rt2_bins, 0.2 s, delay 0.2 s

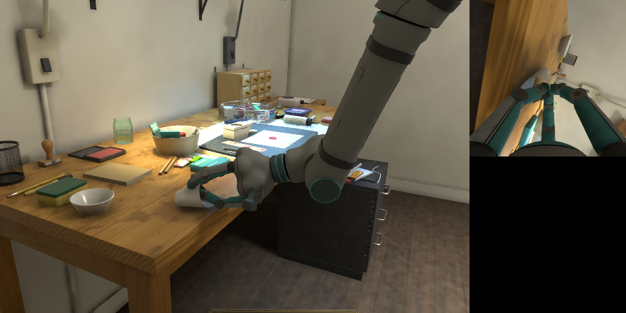R 769 -162 792, 92 21 -33, 37 -18 91, 0, tips 0 -7 181, 6 8 179, -8 7 180. Camera 355 451 1103, 44 -84 -31, -89 -47 1

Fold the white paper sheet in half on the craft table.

0 128 128 128 128 128 128 195 128 128 128 128 128 128 128 128 128
